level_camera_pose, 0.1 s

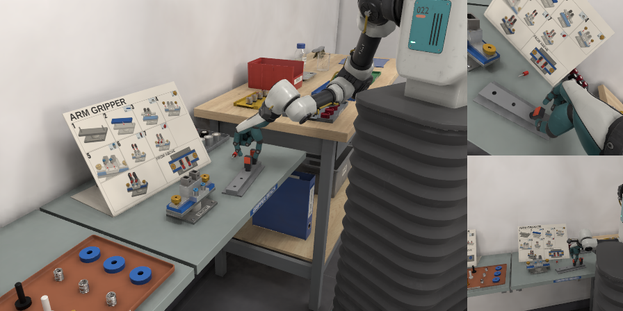R 39 514 1167, 0 100 0, -92 0 39, 21, tips 15 21 124, 16 72 126, 6 43 74, -10 40 66, -21 39 59. Base. Camera 591, 0 41 91, 100 1 0
R510628542500600500408500539021t500500500i500500500m500500500r500500500l500500500 B500500500

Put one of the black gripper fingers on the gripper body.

R510632542500600500408500539021r500500499
